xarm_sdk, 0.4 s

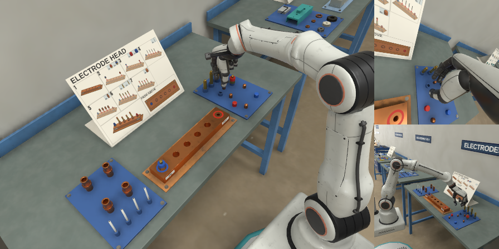R 663 -218 109, 0 1 -100, 89 -46 -1, 32, tips 21 40 177, 34 93 178, 9 93 178, -14 57 94, -30 55 84. Base. Camera 46 449 826, 54 -41 -73, -66 -75 -7
arm.set_servo_cartesian([663.0, -217.6, 109.5, -179.7, -0.3, 62.3])
arm.set_gripper_position(202)
arm.move_thumb(21.0, 39.7, 176.9)
arm.move_index(33.6, 93.3, 178.1)
arm.move_middle(8.8, 93.5, 177.8)
arm.move_ring(-14.0, 57.2, 93.6)
arm.move_little(-30.2, 55.3, 84.3)
base.move(0.0, 0.0, 0.0)

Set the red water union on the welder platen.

arm.set_servo_cartesian([690.4, -310.0, 96.9, -180.3, -0.4, 66.7])
arm.set_gripper_position(200)
arm.move_thumb(21.2, 39.8, 176.9)
arm.move_index(33.6, 93.8, 178.1)
arm.move_ring(-14.1, 57.2, 93.6)
arm.move_little(-30.4, 55.4, 84.2)
base.move(0.0, 0.1, 0.0)
